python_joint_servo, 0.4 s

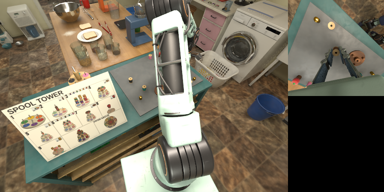R joints 6 50 -36 90 35 52 60, 503 -279 80, -1 0 -100, -91 42 1, 25. Torso joints 430. Base. Head -18 54. Camera -10 112 697, 56 -18 -81, -30 -95 0
arm.servo_j([0.112, 0.874, -0.624, 1.567, 0.603, 0.909, 1.054])
arm.gripper.move(0.025)
torso.move(0.430)
base.move(0.000, 0.000, 0.000)
head.move(-0.306, 0.949)

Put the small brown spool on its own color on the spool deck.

arm.servo_j([-0.062, 0.805, -0.640, 1.649, 0.582, 0.897, 1.194])
arm.gripper.move(0.017)
